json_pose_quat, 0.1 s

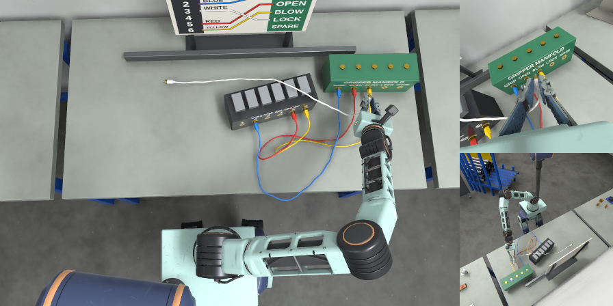R 483 -500 137, 73 -24 -64, -33 -95 -1, 14. Base. Camera 77 -34 1352, 20 -1 -98, -4 -100 0
{"arm": {"position": [0.483, -0.500, 0.137], "rotation": [0.064, 0.893, -0.153, 0.419], "gripper": 0.014}, "base": [0.000, 0.000, 0.000]}

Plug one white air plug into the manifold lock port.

{"arm": {"position": [0.482, -0.516, 0.139], "rotation": [0.058, 0.896, -0.132, 0.421], "gripper": 0.000}}
